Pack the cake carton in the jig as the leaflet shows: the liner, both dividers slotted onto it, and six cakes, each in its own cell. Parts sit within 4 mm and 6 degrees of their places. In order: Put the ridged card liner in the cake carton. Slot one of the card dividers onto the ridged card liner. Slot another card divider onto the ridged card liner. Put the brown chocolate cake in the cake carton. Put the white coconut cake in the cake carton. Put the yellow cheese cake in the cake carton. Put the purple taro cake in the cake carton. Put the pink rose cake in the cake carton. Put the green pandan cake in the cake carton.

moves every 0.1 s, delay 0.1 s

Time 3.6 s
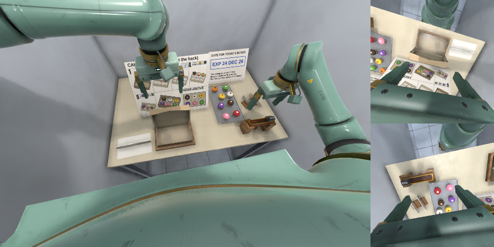C562 R584609330500600500402500481110e613583271 L482582325500600500402500481110e416517295

hold
B500498504
B499492513
R500500500 B499485527
B499477540
R501500500 B499470553
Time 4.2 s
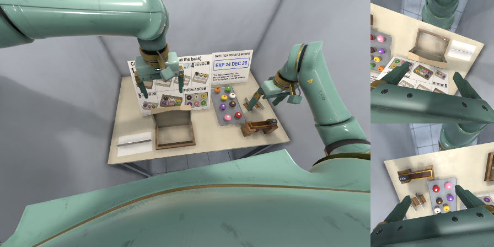C561 R584609330500600500402500481110e613583269 L482583326500600500402500481110e417517296

B498465563
B499461570
L500499499 B499457576
B499455579
B499455579
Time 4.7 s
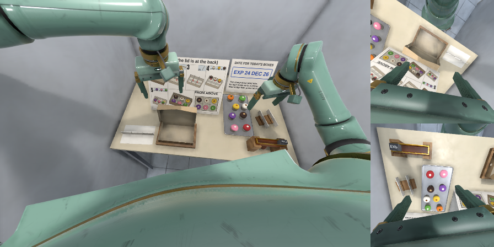C561 R584609330500600500402500481110e612583268 L482582325500600500402500481110e416517297

B499457576
B499461569
B499465562
B499471552
B498478539
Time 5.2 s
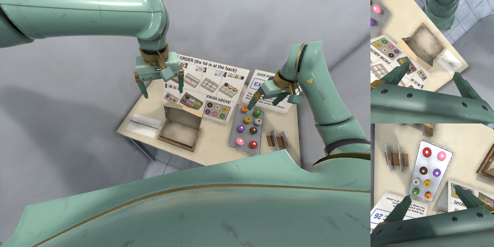C562 R584609330500600500402500481110e613583271 L482582325499600500402499481110e416517295

B499485526
B499493512
hold
hold
hold
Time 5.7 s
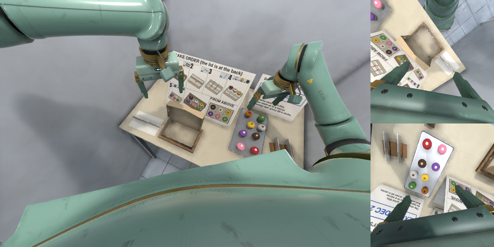C562 R584609330500600500402500481110e613583271 L482582325500600500402500481110e417517295

hold
hold
L501500501500500499500
L503501506501498497500e498508501
Re500500501 L505504513501496495500e498518503
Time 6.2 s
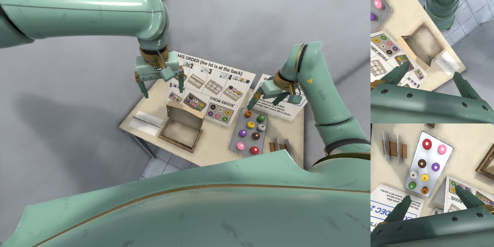C562 R584609330500600500402500481110e613583271 L482583326500600500402500481110e417517295

L506507521502494493500e498529504
L505511527502491490500e496537503
L501517532502487489500e494546500
L493525536501483488500e495553498
L482535537499479489500e495558493
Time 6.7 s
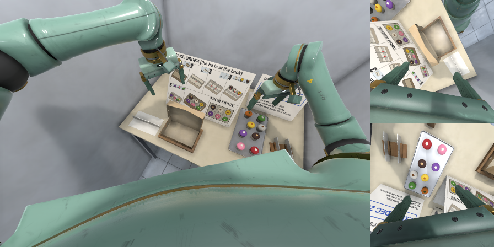C562 R584609330500600500402500481110e613583271 L484588339516599503408516465110e415533296

L471546533497476491500e495560488
L460557525495474494500e496560483
L451568514492473497500e496559478
L447574501490474499500e497554475
L447575488488476501500e497548473
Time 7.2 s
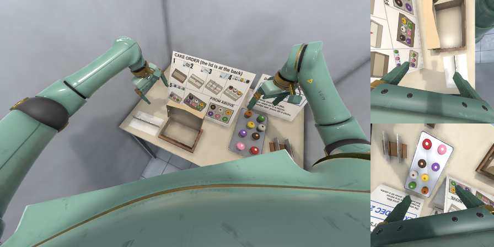C562 R584609330500600500402500481110e613583271 L466616352526597502434519427110e413562290

L451570479488480503500e498539473
L458561474489483504500e499532476
L468546476492487503500e499523480
L479531481494492502500e499515486
L490514490497497502500e500507494
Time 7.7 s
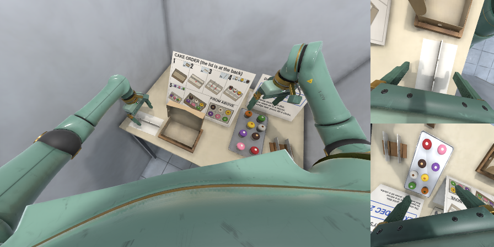C562 R584609330500600500402500481110e613583271 L444648341523597491460501408110e413583277

hold
hold
hold
hold
hold
L500500500500500500460
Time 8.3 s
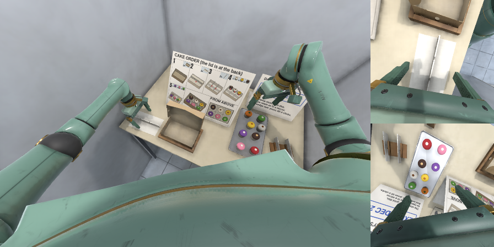C562 R584609330500600500402500481110e613583271 L443649340522597490460499408110e413583276

L500500500500500500460
L500499500500500500460
L500499500500500500460
hold
hold
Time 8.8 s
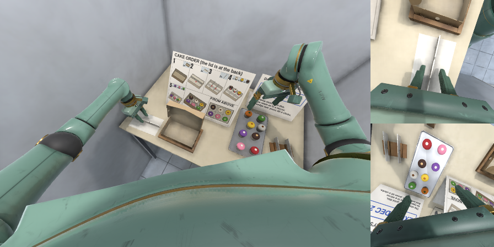C562 R584609330500600500402500481110e613583271 L443649340522597490460499408034e413583276

L500501499
L500508499
L500515498
L500516499501499500500
L499512499
L499507500
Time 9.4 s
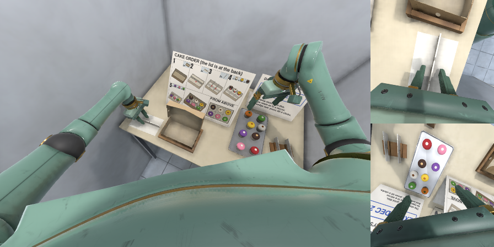C562 R584609330500600500402500481110e613583271 L443654340522597490461499408034e415584276

L500504500500500499500
hold
L500500500500500500500
hold
hold
